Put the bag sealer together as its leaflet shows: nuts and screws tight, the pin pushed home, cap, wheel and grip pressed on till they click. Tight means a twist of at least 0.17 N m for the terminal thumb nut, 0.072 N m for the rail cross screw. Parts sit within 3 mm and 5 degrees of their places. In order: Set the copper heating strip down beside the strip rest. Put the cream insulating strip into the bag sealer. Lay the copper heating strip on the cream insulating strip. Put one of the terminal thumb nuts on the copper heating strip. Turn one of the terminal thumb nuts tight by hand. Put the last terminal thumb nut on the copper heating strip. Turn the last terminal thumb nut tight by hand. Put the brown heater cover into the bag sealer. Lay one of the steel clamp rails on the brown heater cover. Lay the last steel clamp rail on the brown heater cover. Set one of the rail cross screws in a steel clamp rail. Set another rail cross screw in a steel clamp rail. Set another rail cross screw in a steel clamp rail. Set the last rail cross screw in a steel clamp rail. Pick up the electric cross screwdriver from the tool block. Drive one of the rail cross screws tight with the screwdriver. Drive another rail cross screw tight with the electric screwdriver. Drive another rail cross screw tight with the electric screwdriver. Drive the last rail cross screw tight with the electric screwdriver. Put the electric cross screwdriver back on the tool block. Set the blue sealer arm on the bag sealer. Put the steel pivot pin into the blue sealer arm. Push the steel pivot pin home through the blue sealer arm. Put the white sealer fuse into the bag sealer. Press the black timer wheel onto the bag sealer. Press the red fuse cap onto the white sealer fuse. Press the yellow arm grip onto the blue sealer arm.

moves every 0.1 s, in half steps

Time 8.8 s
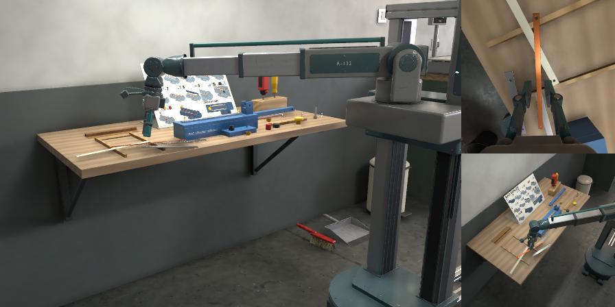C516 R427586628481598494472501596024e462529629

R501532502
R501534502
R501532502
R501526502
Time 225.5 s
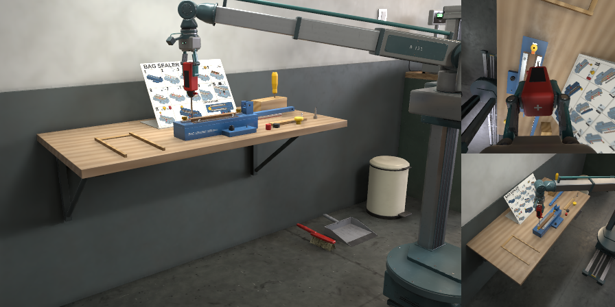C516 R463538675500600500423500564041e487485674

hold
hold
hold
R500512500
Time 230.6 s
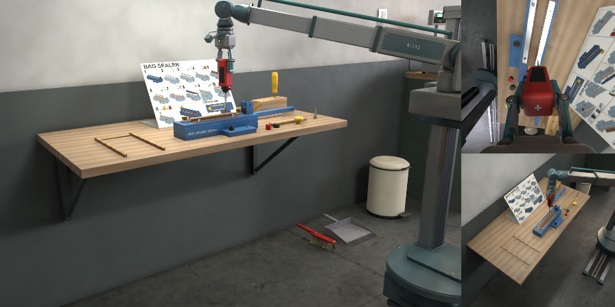C516 R496537698499600500423500564041e520485694

hold
hold
hold
hold
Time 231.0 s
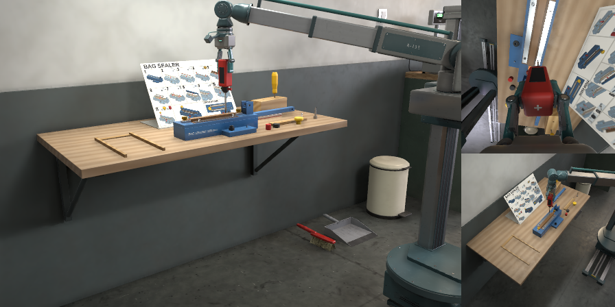C516 R496538698500600500423500564041e520485694

hold
R500512500
hold
hold
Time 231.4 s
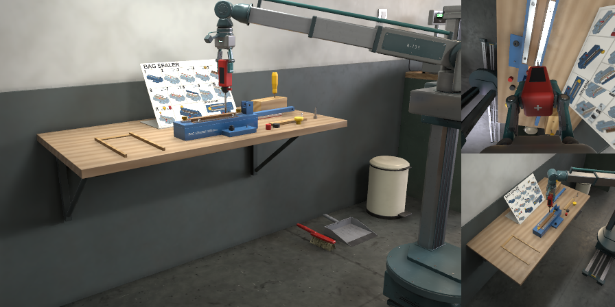C516 R496538698500600500423500564041e520485694

hold
R498512501
R500512500
hold
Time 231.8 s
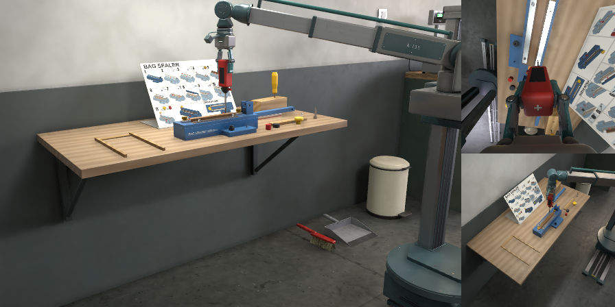C516 R496538698500600500423500564041e520485694

R500512500
hold
R498512501
hold
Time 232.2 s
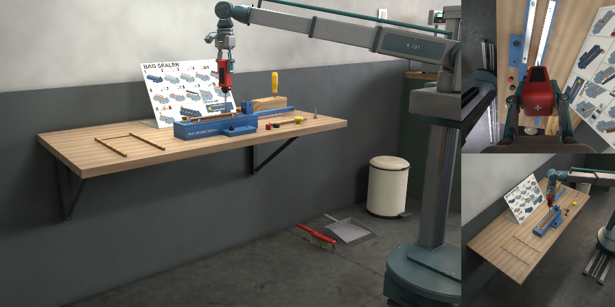C516 R496538698499600500423500564041e520486694

R498512501
hold
hold
R500512500
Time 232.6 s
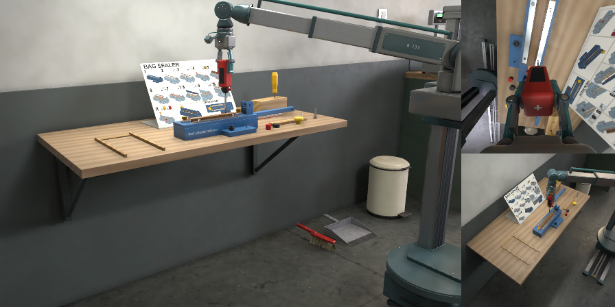C516 R496538698500600500423500564041e520486695

hold
hold
hold
hold
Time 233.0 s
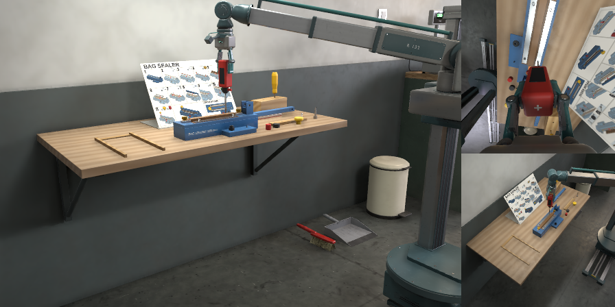C516 R496538698499600500423500564041e520486694

hold
hold
hold
hold
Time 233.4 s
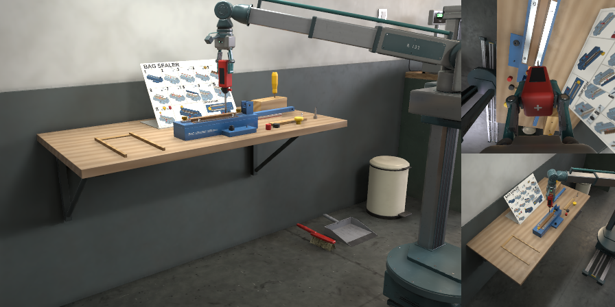C516 R496538698500600500422500563041e520486694

hold
hold
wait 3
R498484501
R499462496
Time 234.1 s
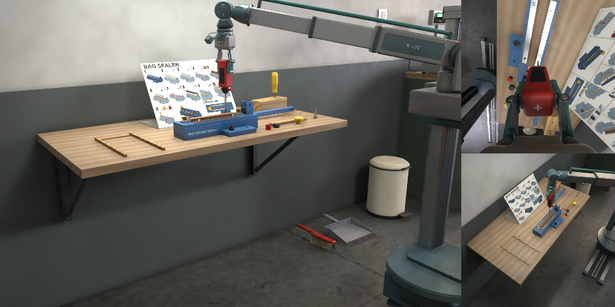C516 R496538698500600500422500563041e520486695

R514450478
R533442456500504500500
R545446442
R547462441
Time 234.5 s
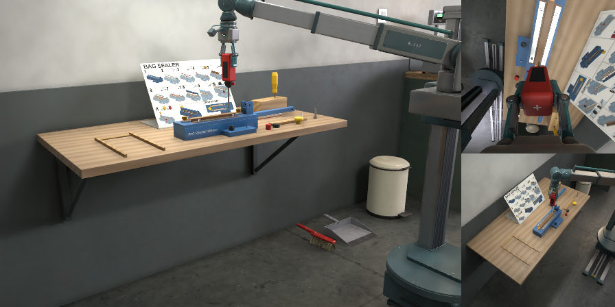C516 R501531692499600500424500564041e523480690

R525510462
R513522476
R514512485
R508508493
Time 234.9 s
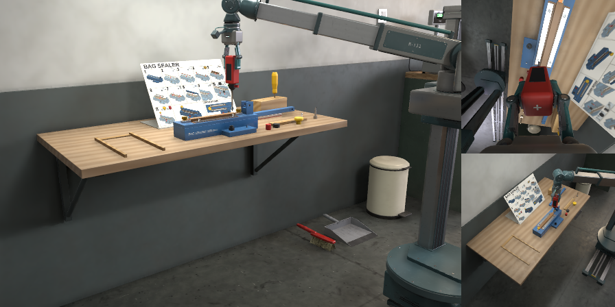C516 R504534688500600500424500564041e527482685

R502508499
hold
hold
hold
hold
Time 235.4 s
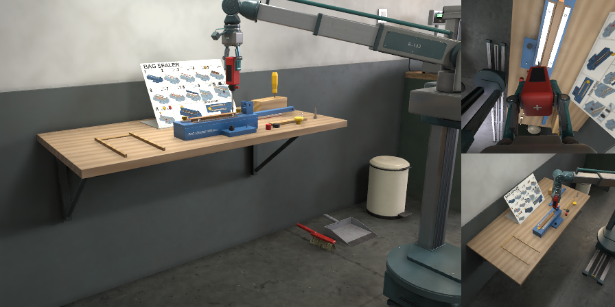C516 R504535688500600500424500564041e527483685

hold
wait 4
R500502500499500498500
R498508501
R498512501
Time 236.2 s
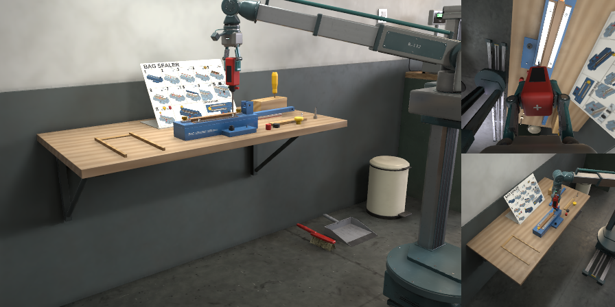C516 R503536688501600500424501564041e527483685

R498514501497500499500
R500514500
R500514500
R500512500
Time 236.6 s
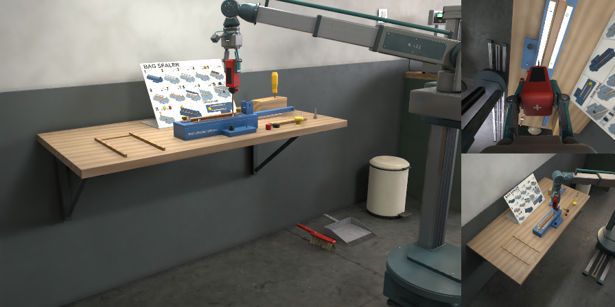C516 R503537688501600498424502564041e526485686

hold
R499514498
hold
hold
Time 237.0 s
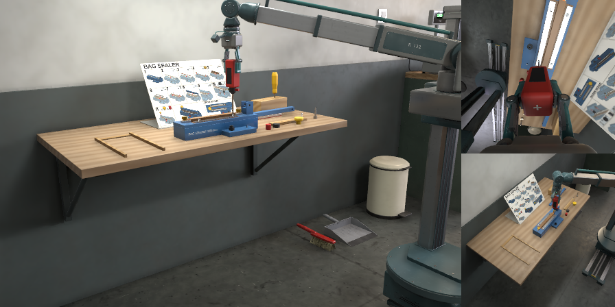C516 R504537688501600499424502564041e526485686

hold
hold
hold
hold
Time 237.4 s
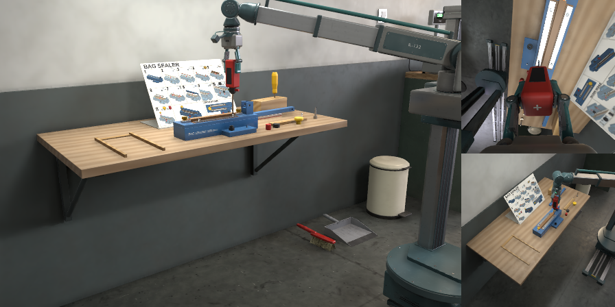C516 R503537688501600499424502564041e526485686

hold
hold
hold
R498512501
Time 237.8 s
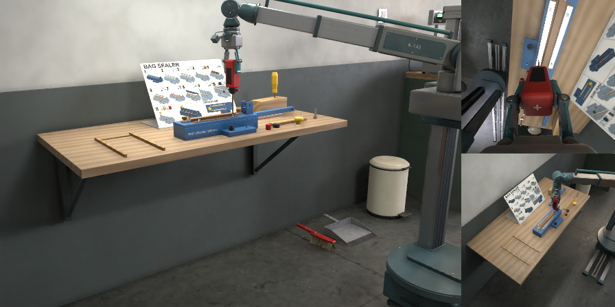C516 R503537688501600499424502564041e526485686

hold
hold
R498512501
hold
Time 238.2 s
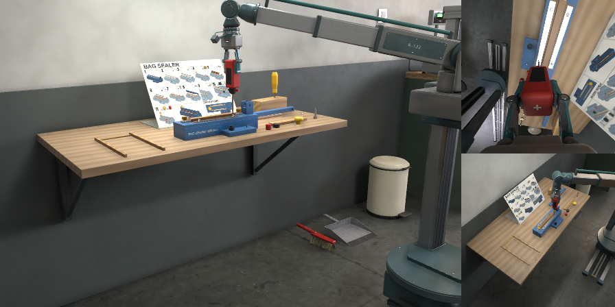C516 R503538688501600498424502564041e526485686

hold
hold
R500512500
hold
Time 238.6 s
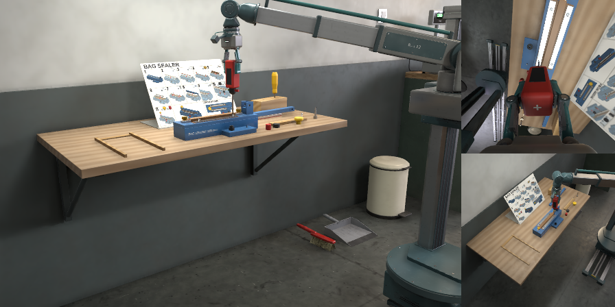C516 R503538688501600498424502564041e526485686

hold
hold
hold
hold
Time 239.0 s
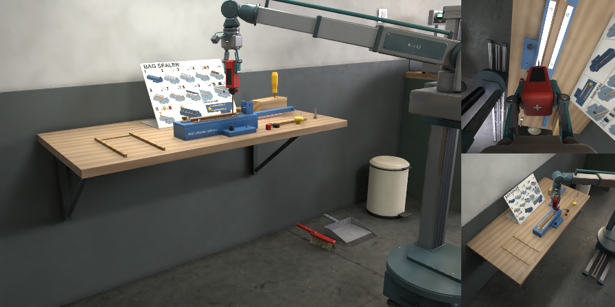C516 R503538688501600498424502564041e526486686

hold
R500512500
hold
hold
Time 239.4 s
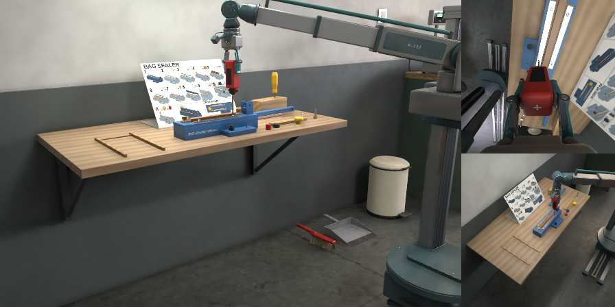C516 R503538688501600498423502564041e526486686

hold
R498512501
hold
hold
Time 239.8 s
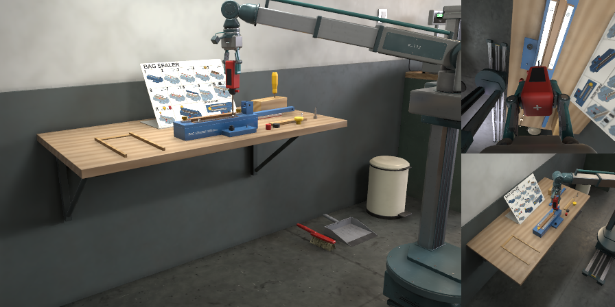C516 R503538688501600498423502564041e526486686

hold
R500512500
hold
hold
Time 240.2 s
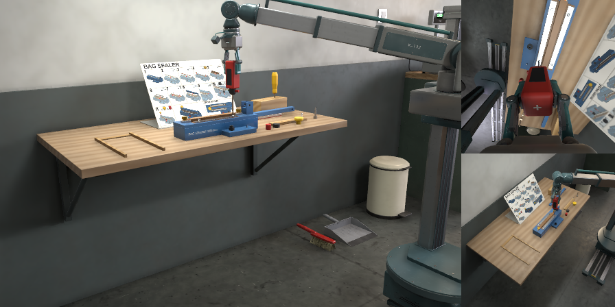C516 R503538688501600498422502563041e526486686

hold
hold
hold
hold
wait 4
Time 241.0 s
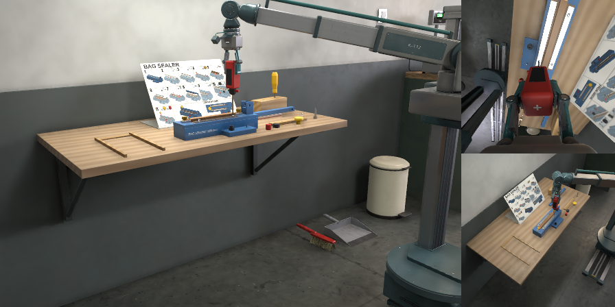C516 R504538688501600498423502563041e526486686

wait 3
R498490501
R495468498
R478446485
R456428467
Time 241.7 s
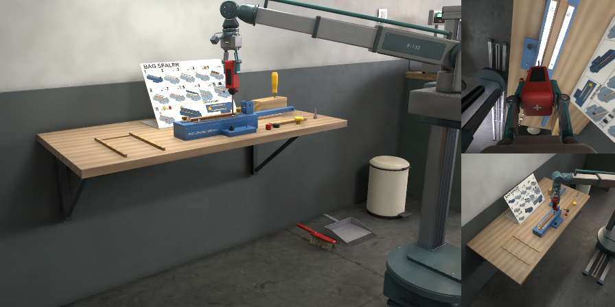C516 R503538688503600499423503563041e525485685

R428422447
R413448433
R394492427
R390502422
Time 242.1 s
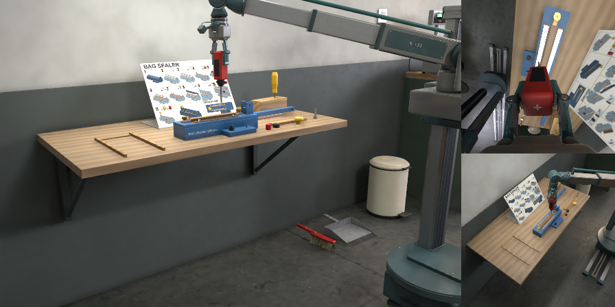C516 R490529679501600498424502564041e513477677

R400504427
R412510437
R433518454
R451518464
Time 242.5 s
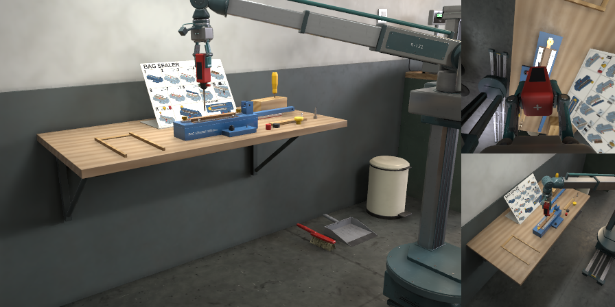C516 R475530668502600499424502564041e498478668

R471516476
R483516487
R492514494
R497510497
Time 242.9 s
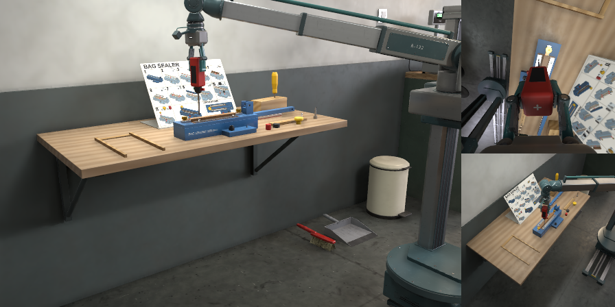C516 R471533665501600498424502564041e494481666

hold
hold
hold
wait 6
R500504500
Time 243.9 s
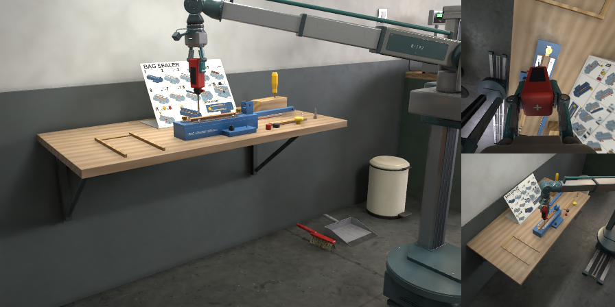C516 R471534665501600498424502564041e494481665

R500508500
R501512497
R502514499
R502516499
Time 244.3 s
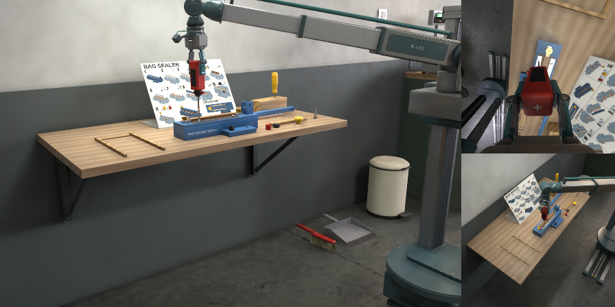C516 R471536665501600498424502564041e494483665

R500516500
R500514500
R500512500
R500514500
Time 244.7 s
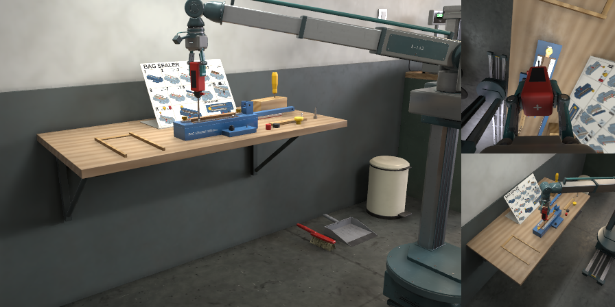C516 R471537665501600498424501564041e494484665

hold
hold
hold
hold
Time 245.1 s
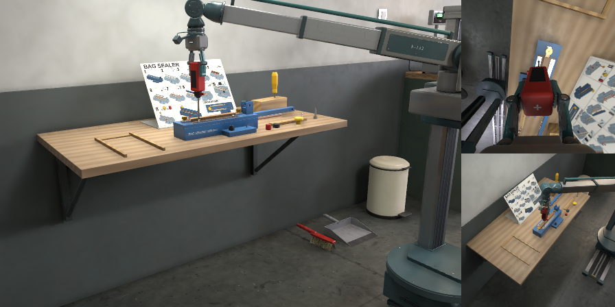C516 R471537665500600498424501564041e494485665

R501514502
hold
hold
hold
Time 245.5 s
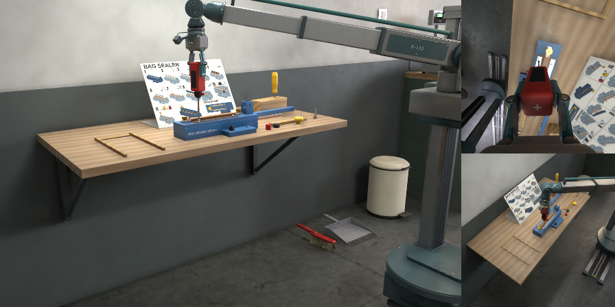C516 R471538665500600498423501564041e494485666

hold
hold
hold
R500512500
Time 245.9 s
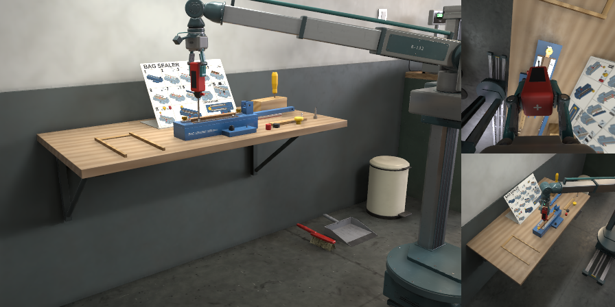C516 R471538665500600498423501564041e494485666

hold
R500512500
hold
R500512500
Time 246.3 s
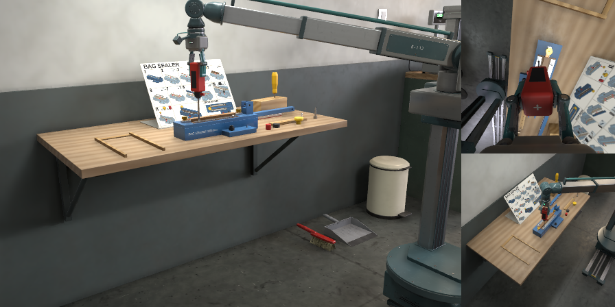C516 R471538665500600498424501564041e494485666

hold
hold
R500512500
hold
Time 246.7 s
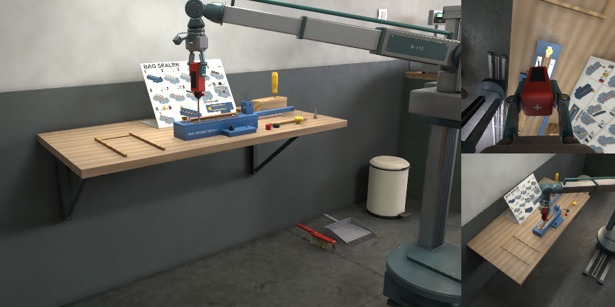C516 R471538665500600498424501564041e494485666

R500512500
hold
R500512500
hold
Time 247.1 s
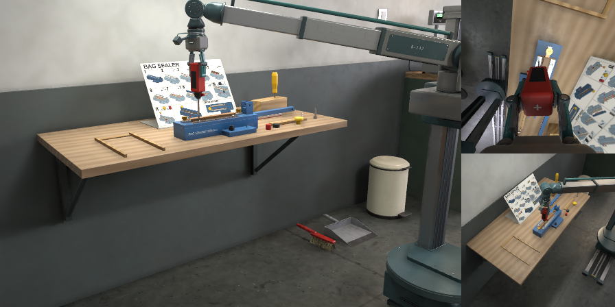C516 R471538665500600498424501564041e494485665

hold
hold
hold
R500512500
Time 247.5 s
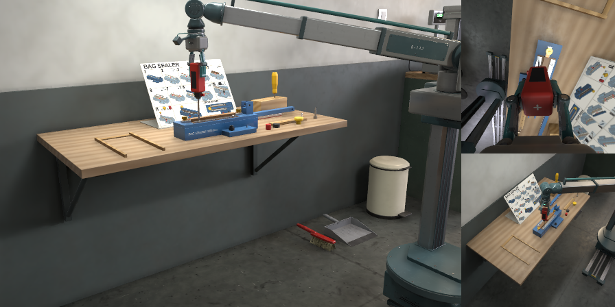C516 R471538665500600498424501564041e494485665

hold
hold
hold
hold
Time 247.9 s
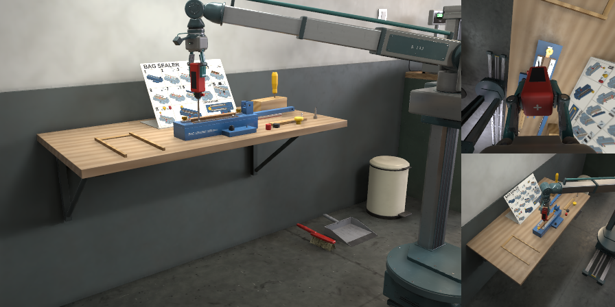C516 R471538665501600499423501563041e494485665

hold
hold
hold
hold
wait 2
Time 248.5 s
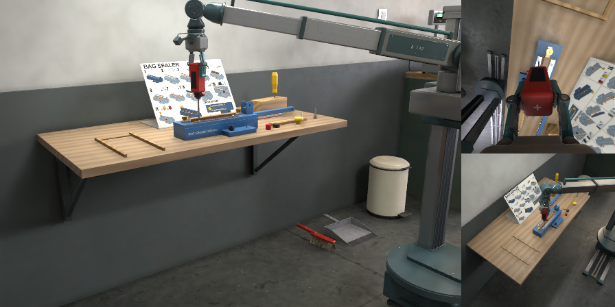C516 R471538665500600499422501563041e494485665

hold
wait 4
R498484501
R502458506
R518440534
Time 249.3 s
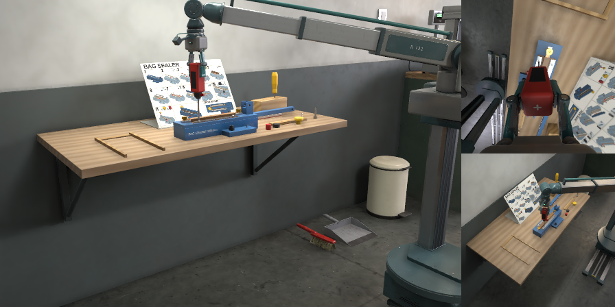C516 R470538665501600498423502563041e494485665

R542428570500506500500
R567422608503508501500
R575458624
R570494628500504500500
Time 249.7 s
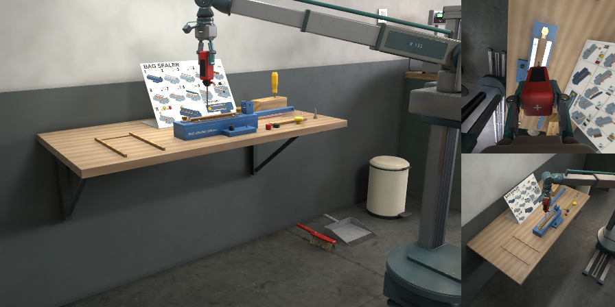C516 R480529681501600498425502566041e502476677

R575496628
R579492629500504500500
R576496626500504500500
R574500627
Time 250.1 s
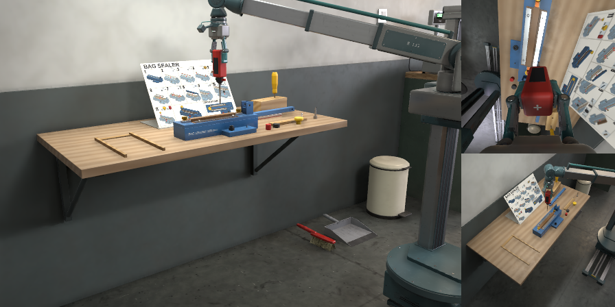C516 R492528701501600498426502567041e514476696

R577498628502504499500
R577498630502504499500
R576500632500506500500
R576502632
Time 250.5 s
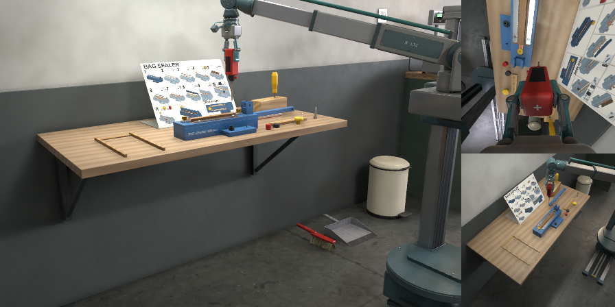C516 R504528722500600498428502569041e525477714

R578502632500504500500
R578502632502504499500
R579502633502504499500
R579504635502504499500
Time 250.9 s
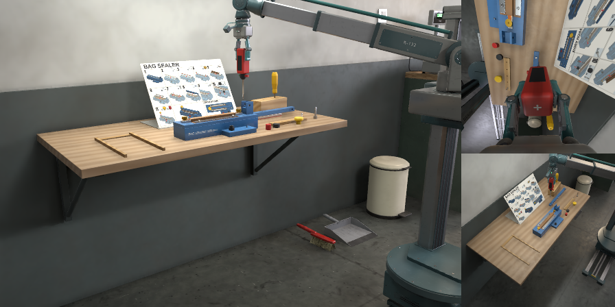C516 R517529743500600498429501571041e537477732

R579506635500504500500
R577508634500504500500
R576508632500504500500
R574510627500504500500
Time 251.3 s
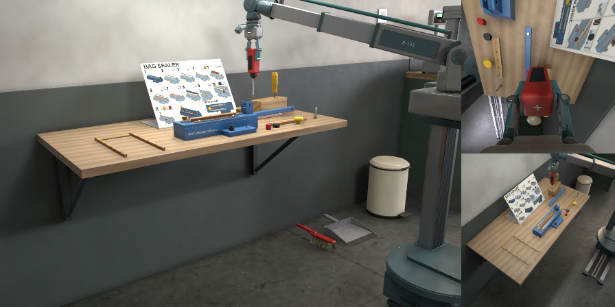C516 R529531765500600498431502572041e548479752

R571510619500504500500
R560510598
R545510573502502499500
R531512546
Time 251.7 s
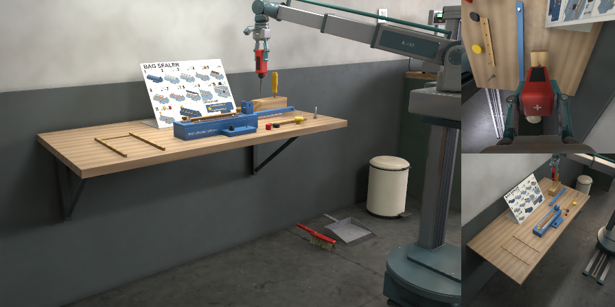C516 R538533780500600498432501573041e557480766

R521512529
R512512515
R505508507
R501506502
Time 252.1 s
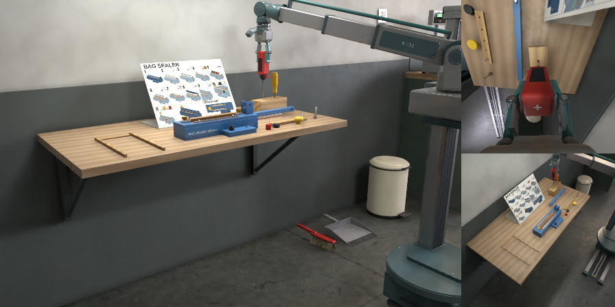C516 R540535783500600499432501573041e559482769

R500502500
hold
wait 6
R502502499
R502508499497502499500
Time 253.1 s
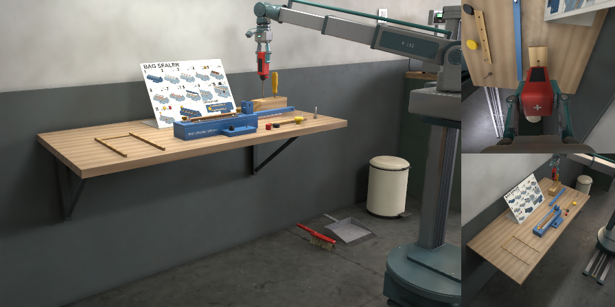C516 R540535783500600499432501574041e559483769

R502514499
R501520502
R501526502500500500500
R500532500
